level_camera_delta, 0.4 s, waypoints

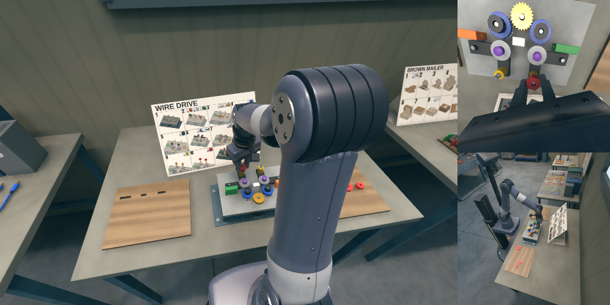R 49 547 456, 0 100 0, -83 0 -56, 28. Base. Head -10 46. Camera 677, 0 72 70, 100 0 0

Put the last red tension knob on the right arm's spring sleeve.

R500500500500501500515 B500500500
